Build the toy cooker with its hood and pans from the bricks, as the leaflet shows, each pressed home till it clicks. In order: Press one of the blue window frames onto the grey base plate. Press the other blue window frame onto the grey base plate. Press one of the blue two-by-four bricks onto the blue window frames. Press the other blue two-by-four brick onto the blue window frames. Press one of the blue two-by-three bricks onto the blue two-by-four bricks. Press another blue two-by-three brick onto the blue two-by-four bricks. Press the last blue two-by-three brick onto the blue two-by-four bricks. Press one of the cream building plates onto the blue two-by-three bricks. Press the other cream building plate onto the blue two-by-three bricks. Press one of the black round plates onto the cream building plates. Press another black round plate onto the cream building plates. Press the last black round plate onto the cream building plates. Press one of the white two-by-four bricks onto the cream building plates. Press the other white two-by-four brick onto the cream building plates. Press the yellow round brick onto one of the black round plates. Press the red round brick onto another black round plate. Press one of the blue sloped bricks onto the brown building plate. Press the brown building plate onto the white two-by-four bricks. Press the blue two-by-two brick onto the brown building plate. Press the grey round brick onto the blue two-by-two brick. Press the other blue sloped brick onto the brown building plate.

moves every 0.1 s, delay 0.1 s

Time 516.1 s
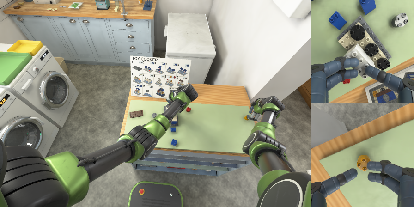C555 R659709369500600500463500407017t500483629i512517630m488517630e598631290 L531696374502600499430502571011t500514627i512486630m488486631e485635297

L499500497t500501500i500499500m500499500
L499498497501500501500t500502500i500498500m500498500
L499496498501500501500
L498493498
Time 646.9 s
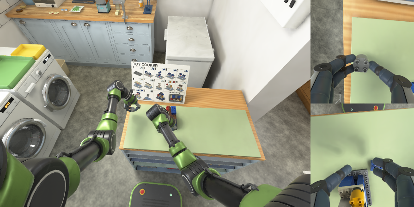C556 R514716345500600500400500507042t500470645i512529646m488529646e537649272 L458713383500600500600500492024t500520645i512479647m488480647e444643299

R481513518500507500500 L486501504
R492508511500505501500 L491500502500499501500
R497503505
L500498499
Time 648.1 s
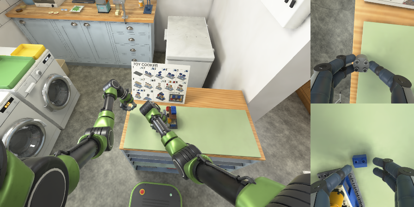C556 R508721351500600500401500515042t500470645i512529646m488529646e532645280 L453714385499600500600501493024t500520645i512479647m488480647e442642301

hold
hold
hold
R502503497500499498500
R503506496500499497500
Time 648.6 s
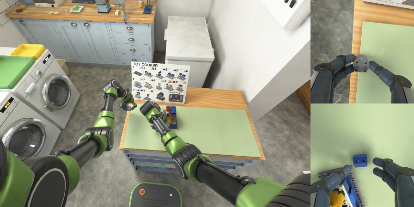C556 R508721351500600500401500514042t500470645i512529646m488529646e532644280 L454714385499600500600501493024t500520645i512479647m488480647e442641301

R502509496
R501510498
R501510499
R502509499
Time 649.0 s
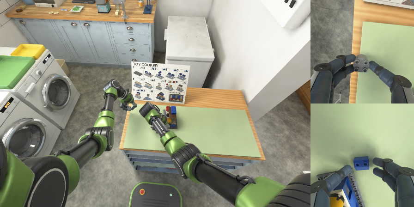C556 R508724351502600500401502514042t500470645i512529646m488529646e531644281 L454714385499600500600501493024t500520645i512479647m488480647e443641301

R502506499
R502504499
R501501499
hold
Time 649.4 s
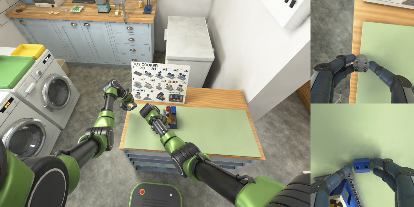C556 R508726351502600500401502514042t500470645i512529646m488529646e531643282 L454714385499600500600501493024t500520645i512479647m488480647e442641301

hold
Li500508497
hold
R501499498
hold
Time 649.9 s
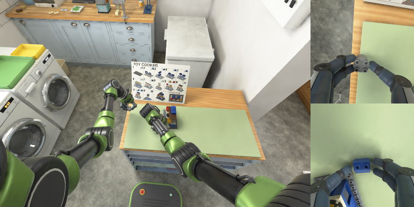C556 R508726350502600500401502514042t500470645i512529646m488529646e531643281 L454714385499600500600501493024t500521645i512479646m488481646e443641301

hold
R501499498
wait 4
R500499499
hold
hold
hold
R501500499t500504500i500496500m500496500
Rt500505500m500495500
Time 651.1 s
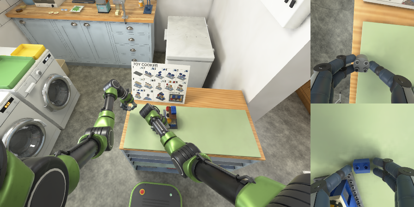C556 R508726350502600500401502514042t500470645i512529646m488529646e531644281 L454714385499600500600501493024t500521645i512479646m488481646e443641301

Ri500496500
R501499499t500505500i500496500m500495500
Rt500504500i500496500m500495500
Rt500504500i500496500m500495500
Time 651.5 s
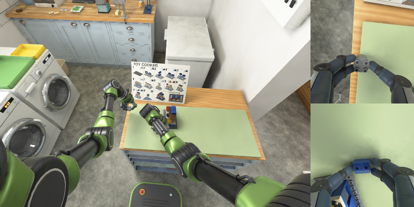C556 R508726350502600500401502514031t500476645i512524646m488523646e531643281 L454714385499600500600501493024t500521645i512479646m488481646e442641301

Rt500499500i500496500m500501500
Rt500502500i500499500m500499500
Rt500506498i500498499m500496498
Rt500508498i500497499m500494499
